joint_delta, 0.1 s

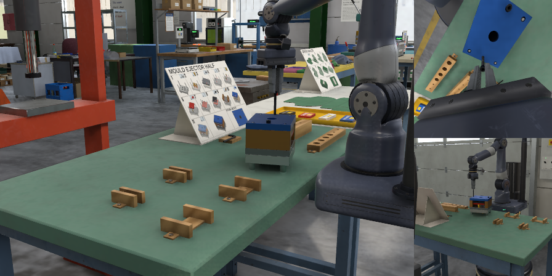R joints 17 9 100 0 71 -166, 382 -100 1070, 0 0 -100, 52 86 0, 12. Torso joints 513. Base. Camera -176 1190 1252, 52 -82 -23, -85 -53 -1

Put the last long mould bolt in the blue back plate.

R500520534500445500488
